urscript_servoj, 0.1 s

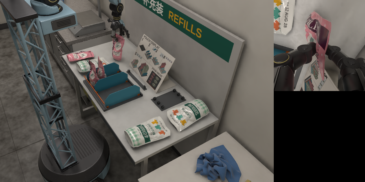R joints -23 70 -3 97 12 13 -1, 646 227 200, 0 0 -100, 98 20 0, 1, tips 0 -15 177, 30 96 175, 0 10 181, -30 95 176. Torso joints 988. Camera -361 -1431 1301, 44 61 -66, 81 -59 0
servoj([-0.4046, 1.2239, -0.0459, 1.6969, 0.2078, 0.2239, -0.0198])
rq_move(253)
set_thumb([0.000, -0.015, 0.177])
set_index([0.030, 0.096, 0.175])
set_middle([0.000, 0.010, 0.181])
set_ring([-0.030, 0.095, 0.176])
set_torso([0.988])

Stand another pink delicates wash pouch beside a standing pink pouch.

servoj([-0.4047, 1.1604, -0.0521, 1.7402, 0.2115, 0.2568, -0.0100])
rq_move(255)
set_thumb([0.000, -0.003, 0.172])
set_index([0.030, 0.095, 0.176])
set_middle([0.000, -0.012, 0.171])
